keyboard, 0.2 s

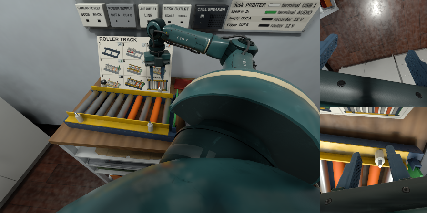R -14 319 526, 0 100 0, 98 0 21, 40. L -526 197 -134, 0 100 0, -57 0 -82, 110. Base. Head -56 45. Camera 454, 0 71 71, 100 0 0

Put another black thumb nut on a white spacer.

R> d56 f1 s3 q16
